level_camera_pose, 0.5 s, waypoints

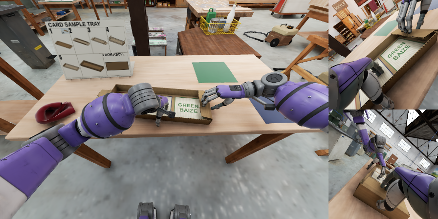R 205 380 322, -47 88 5, -88 -47 10, 36, tips 15 22 124, 22 73 125, 4 73 125, -13 73 122. L -11 414 292, -1 100 -4, -31 -4 -95, 80, tips 15 1 124, 21 -94 125, 4 -95 125, -13 -95 122. Base. Camera 1273, 0 78 62, 100 0 0
R551595331453588505412453510036t500500500i500500500m500500500r500500500 L497604323499600496469496405080t500500500i500500500m500500500r500500500 B500500500

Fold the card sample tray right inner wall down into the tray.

R550597331460592504409460511036m500498500 L497605323498600493469493405082i500499500m500497501
